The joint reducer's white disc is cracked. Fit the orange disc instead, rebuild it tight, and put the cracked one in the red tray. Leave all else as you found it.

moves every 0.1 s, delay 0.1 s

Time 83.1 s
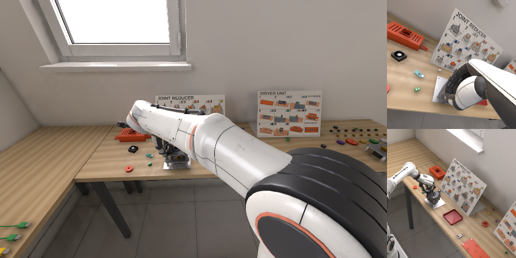C534 R468618380502600499520501598015t522550676i533588677m508584677r486557586l470557577e529536268

R501498498501473502500t500513496r499501496l500501497
R501499499501476502500
R502499499501476501500
R502498499501476501500r500502498l500501498
R502498499500477501500
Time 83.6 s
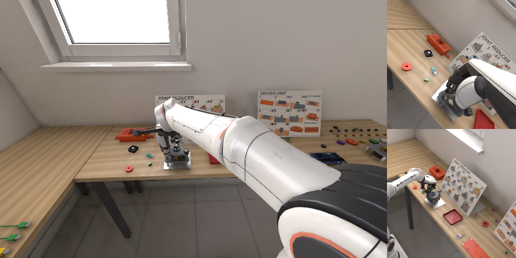C534 R468618380501600500466501594015t521550676i533588677m509585677r486558581l469559574e534536263

R502498499500478501500
R502499499500477501500r499502499
R502498499500479501500
R501496499499488501500
R501495499
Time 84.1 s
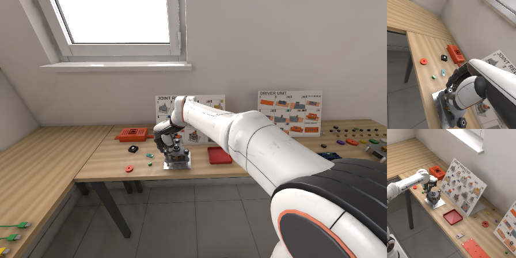C534 R468618380501600501430500571015t521550676i533588678m509585677r485561579l469560572e533536266

R501496499500500501500
hold
hold
hold
R501496499
R501492499
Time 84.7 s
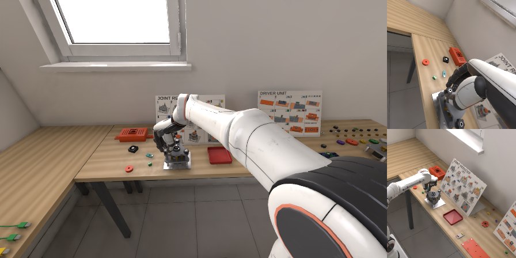C534 R468616380500600500428500569015t521550676i533588677m509585677r485561579l469560572e533536267

R501490499
R501489499
R501489500
R501489500
R501493499
